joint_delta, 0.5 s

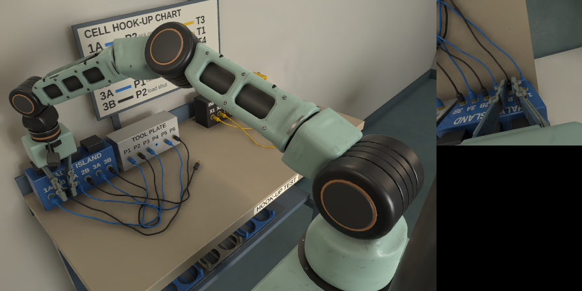R joints 0 69 43 54 -46 66 37, 684 206 54, 9 0 -100, -1 100 0, 12. Torso joints 414. Base. Camera -84 365 620, 61 -56 -55, -69 -72 -4

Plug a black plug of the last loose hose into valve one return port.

R501499499506499495503512 B500500500
